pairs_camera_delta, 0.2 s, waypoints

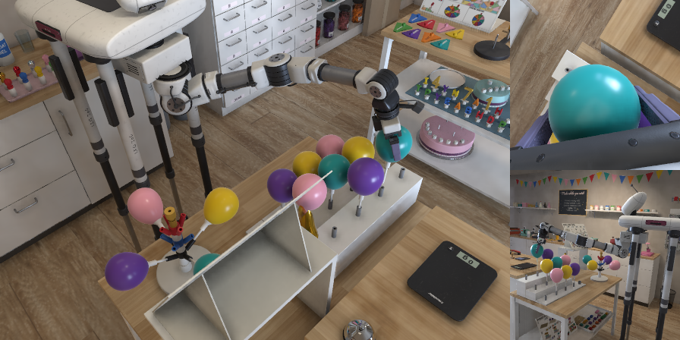R 421 -79 1319, 34 68 65, -4 70 -72, 106. Base. Camera 2004, -5 -71 -70

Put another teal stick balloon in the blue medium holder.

position x=-23 y=-26 z=-22 rotation rx=+0.1 ry=+1.4 rz=+1.4 grip=-5 | base forward=+0 left=+0 turn_left=+0.0
